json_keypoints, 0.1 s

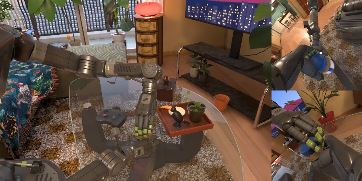R 613 86 59, 17 93 -34, 98 -17 1, 69, tips 15 6 125, 21 90 126, 4 90 126, -12 90 122, -27 86 110. L 614 90 113, 0 0 -100, 44 90 0, 96, tips 15 10 124, 21 -103 125, 4 -103 125, -12 -104 122, -28 -101 104. Camera 541 -584 680, 7 86 -51, 99 -12 -6
{"right": {"points": [593.4, -24.8, 100.0, 569.8, 94.1, 59.1, 657.0, 78.6, 59.7], "thumb": [14.8, 6.5, 124.6], "index": [20.6, 90.0, 125.6], "middle": [3.7, 90.1, 125.5], "ring": [-12.4, 89.8, 121.8], "little": [-27.1, 85.7, 109.6]}, "left": {"points": [613.8, 90.3, 232.8, 639.0, 141.9, 112.5, 588.1, 37.6, 113.1], "thumb": [15.1, 9.9, 123.6], "index": [21.3, -102.9, 125.2], "middle": [3.8, -103.5, 125.3], "ring": [-12.5, -104.0, 121.8], "little": [-27.7, -101.2, 104.0]}}

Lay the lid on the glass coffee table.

{"right": {"points": [593.6, -24.8, 99.9, 576.9, 92.8, 59.2, 649.7, 79.9, 59.3], "thumb": [18.1, 54.5, 112.5], "index": [19.9, 61.5, 122.7], "middle": [3.9, 75.0, 123.5], "ring": [-12.5, 82.2, 121.7], "little": [-27.1, 85.7, 109.5]}, "left": {"points": [613.8, 90.1, 232.8, 639.0, 141.8, 112.5, 588.1, 37.5, 113.1], "thumb": [14.7, 10.5, 124.2], "index": [21.4, -102.8, 125.2], "middle": [3.8, -103.6, 125.6], "ring": [-12.4, -103.2, 121.7], "little": [-27.6, -101.9, 103.2]}}
